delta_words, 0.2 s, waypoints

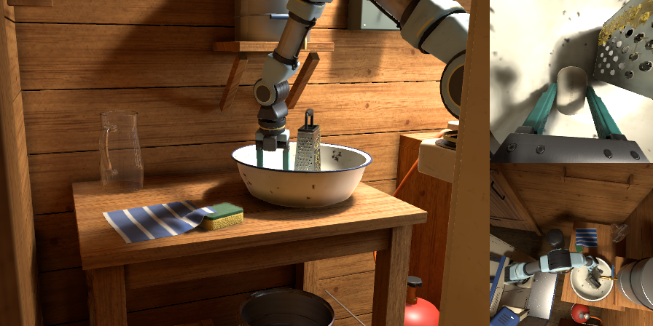R 77 345 1280, 5 99 16, 97 0 -25, 53. Camera 1190, 0 23 97, 100 -1 0

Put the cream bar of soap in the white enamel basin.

R right 4 down 19 near 1 tipaway 0 close 9
